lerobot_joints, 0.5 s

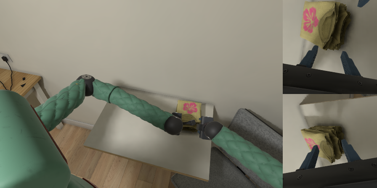R joints 75 72 -97 124 45 -42 -34, 706 -324 116, 59 27 -76, -75 -15 -64, 60. L joints 74 10 -96 108 32 -93 19, 682 -203 116, 65 -1 -76, -75 -16 -64, 60. Torso joints 706. Base. Camera 47 -284 1017, 62 29 -73, 38 -92 -4
{"right_j1.pos": 75.3, "right_j2.pos": 71.9, "right_j3.pos": -97.2, "right_j4.pos": 123.9, "right_j5.pos": 44.8, "right_j6.pos": -42.3, "right_j7.pos": -34.4, "right_grip.pos": 54, "left_j1.pos": 73.9, "left_j2.pos": 10.0, "left_j3.pos": -96.3, "left_j4.pos": 108.2, "left_j5.pos": 31.6, "left_j6.pos": -93.0, "left_j7.pos": 19.0, "left_grip.pos": 55, "t1.pos": 705.5, "forward.pos": 0.0, "left.pos": 0.0, "turn_left.pos": 0.0}

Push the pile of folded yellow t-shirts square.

{"right_j1.pos": 79.5, "right_j2.pos": 74.8, "right_j3.pos": -98.0, "right_j4.pos": 126.8, "right_j5.pos": 54.1, "right_j6.pos": -46.5, "right_j7.pos": -39.4, "right_grip.pos": 71, "left_j1.pos": 74.7, "left_j2.pos": 10.2, "left_j3.pos": -93.4, "left_j4.pos": 111.4, "left_j5.pos": 37.9, "left_j6.pos": -95.5, "left_j7.pos": 19.3, "left_grip.pos": 71, "t1.pos": 707.0, "forward.pos": 0.0, "left.pos": -0.1, "turn_left.pos": 0.0}
